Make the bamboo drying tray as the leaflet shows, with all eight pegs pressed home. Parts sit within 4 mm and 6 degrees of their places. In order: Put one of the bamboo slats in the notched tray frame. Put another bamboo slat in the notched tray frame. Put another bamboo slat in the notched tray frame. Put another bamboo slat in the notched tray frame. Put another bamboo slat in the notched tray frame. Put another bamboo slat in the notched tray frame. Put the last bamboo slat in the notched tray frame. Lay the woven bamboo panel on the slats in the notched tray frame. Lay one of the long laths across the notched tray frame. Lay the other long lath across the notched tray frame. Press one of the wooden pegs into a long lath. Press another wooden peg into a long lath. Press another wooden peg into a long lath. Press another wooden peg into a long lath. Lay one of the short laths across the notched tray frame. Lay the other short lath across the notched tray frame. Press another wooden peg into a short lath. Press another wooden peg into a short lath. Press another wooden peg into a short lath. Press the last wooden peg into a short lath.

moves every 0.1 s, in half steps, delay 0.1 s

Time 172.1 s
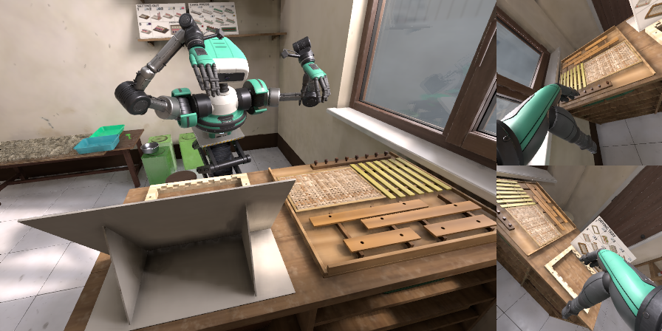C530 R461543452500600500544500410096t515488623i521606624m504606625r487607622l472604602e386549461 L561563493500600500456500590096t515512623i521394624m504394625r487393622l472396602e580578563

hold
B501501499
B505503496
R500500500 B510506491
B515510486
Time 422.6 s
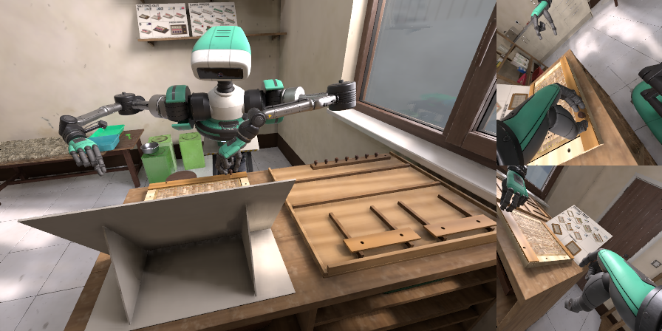C530 R367597410535588467563452439051t515502624i515591625m506544574r491540566l479540559e346568520 L474612430502600501598498519024t514472624i524434625m506433625r490458560l478459554e578554454

L501492502r500502504
L503486501r500502503l500500502
L504476500499500503500r500500502l500500502
L510470498m501500500r500500502
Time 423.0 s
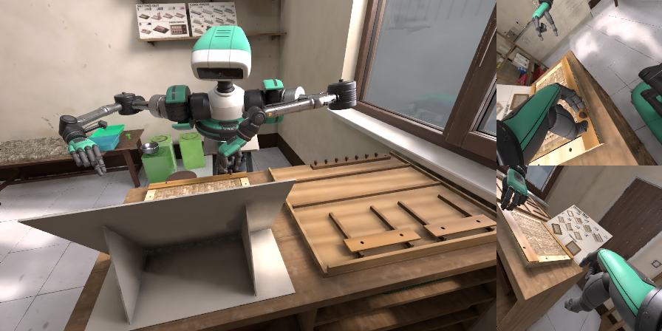C530 R367597410535588467563452439051t515502624i515591625m506544574r491540566l479540559e346568520 L474610430501600500598499519024t514473624i524434625m506433625r490461564l479461559e578554454

L522480496499500503500
L529494491r500499501
L521512494
L508524499
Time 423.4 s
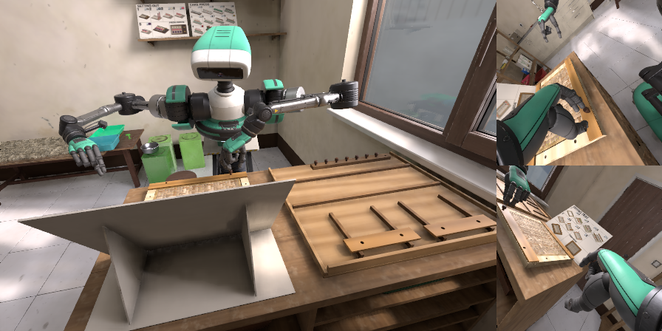C530 R368597410535588466563452439051t515502624i515591625m506544574r491540566l479540559e346568520 L479607428500600499598501519024t514473624i524434625m507433625r490460566l478461560e582555458

L500526500
L500520500
L500520500i500498501e496502495
L502522499i500496502e497496497
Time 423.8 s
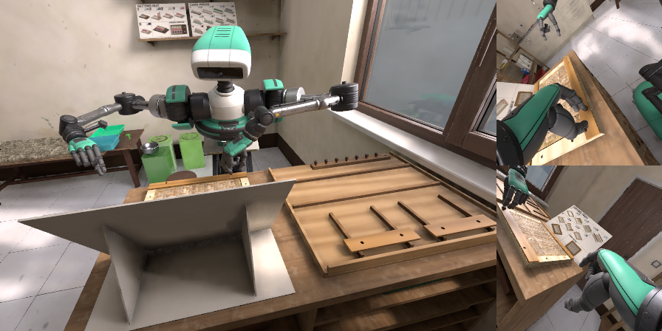C530 R367597410535588466563452439051t515502624i515591625m506544574r491540566l479540559e346567520 L479610428499600499598501519023t514473624i523436624m507433625r490460566l478461560e582556458

Le497498497
Li501495502
hold
Li501494502
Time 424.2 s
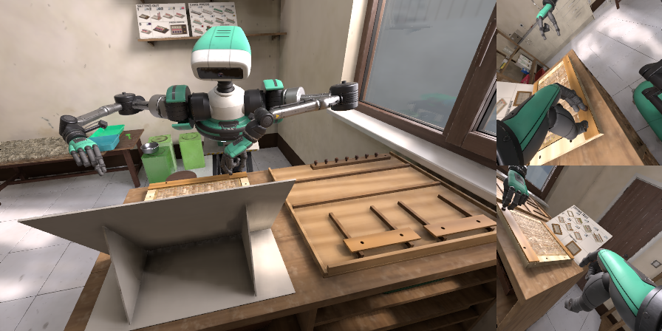C530 R367597410535588466563452439051t515502624i515591625m506544574r491540566l479540559e346568520 L478612428499600500598502519023t514473624i523436624m507433625r490460566l478461560e582556458

L503510501
L503502501i501493502
L503490501
L506474498i501494502
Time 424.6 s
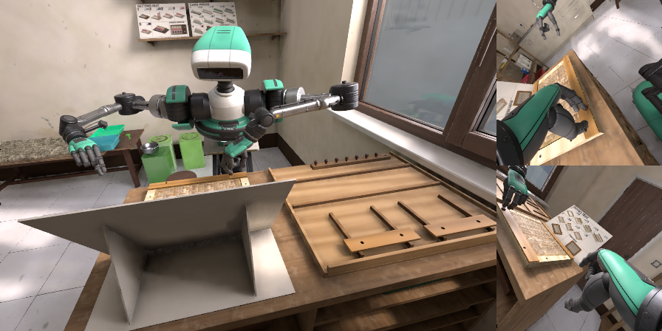C530 R368597410535588467563452439051t515502624i515591625m506544574r491540566l479540559e346568520 L479611428499600500598501519024t514473624i524434625m507433625r490460566l478461560e582556459

L516462492i500499500
L544468476i499503499
L573480461i499504499
L591492452
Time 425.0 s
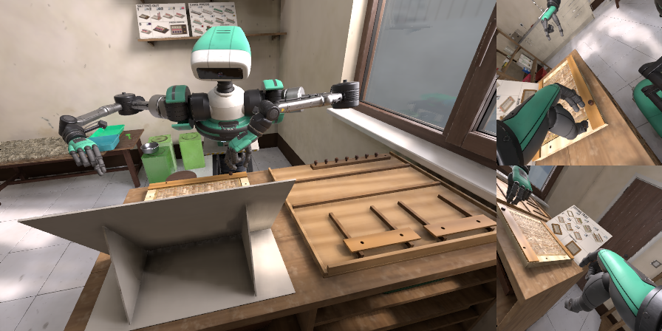C530 R367597410535588466563452439051t515502624i515591625m506544574r491540566l479540559e346568520 L485605425500600499598500519025t514473624i524431626m507433625r490460566l479461560e585556462

L598496449e530518549
L599500451t501500500e523514543
L599500457e520512541
L604502474502498499500
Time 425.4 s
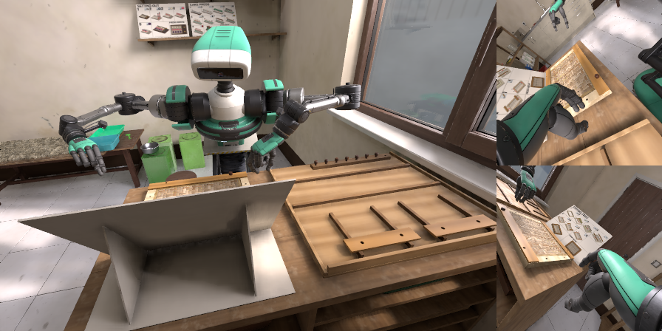C530 R367597410535588466563452439051t515502624i515591625m506544574r491540566l479540559e346568520 L506604414499600500598501519025t515473624i524433626m507433625r490460566l479461560e591560472

L609500492502494499500
L607500516499492498500
L604500535499492498500
L603498544501492497500
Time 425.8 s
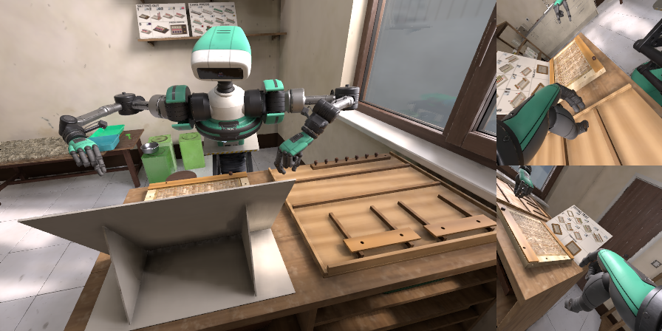C530 R368597410535588467563452439051t515502624i515591625m506544574r491540566l479540559e346568520 L528604414499600499597501523025t515473624i524433626m507433625r490460566l479461560e596564485

L603498544502490499500
L601498544502490499500
L601500544501492497500
L601500544501492497500e495522571
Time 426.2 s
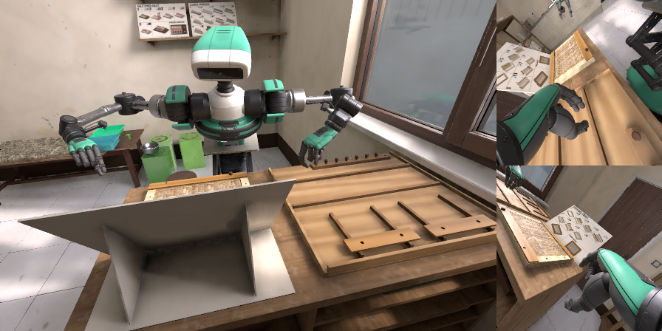C530 R368597410535588466563452439051t515502624i515591625m506544574r491540566l479540559e346568520 L550604424499600500596501529025t515473624i524433626m507433625r490460566l479461560e598569504

L602500546502490499500e492522563
L603502544502490499500e491520555
L602500542500490500500e490516547
L603502544502490499500
